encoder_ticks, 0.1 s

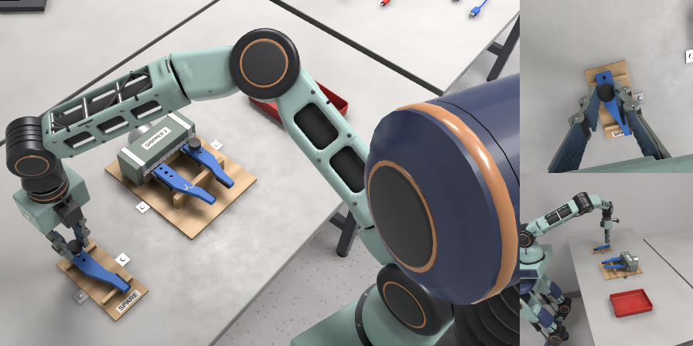R joints -6 62 60 82 -55 68 -124, 475 376 925, 1 0 -100, 30 -95 0, 24. Torso joints 385. Base. Camera -110 398 1845, 48 -35 -81, -53 -84 5
1975,2749,2728,2975,1419,2824,637,24,385,0,0,2048

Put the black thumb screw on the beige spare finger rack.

1978,2748,2727,2982,1418,2820,639,15,385,0,0,2048
